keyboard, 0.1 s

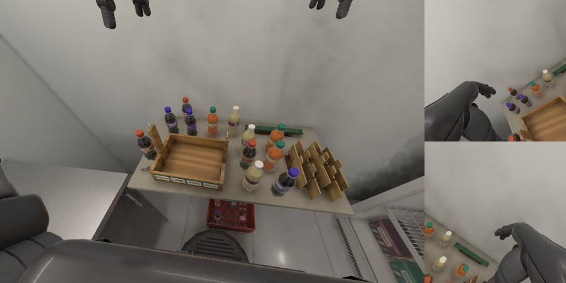R 227 37 381, 0 100 0, 12 0 99, 96, tips 15 -12 123, 24 105 124, 6 106 125, -10 40 66, -22 39 60. L -151 43 340, 0 100 0, -11 0 -99, 96, tips 15 12 123, 24 -105 124, 6 -106 125, -10 -40 66, -22 -39 60. Head 7 49. Camera 1484, 0 76 65, 100 0 0

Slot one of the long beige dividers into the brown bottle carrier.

-
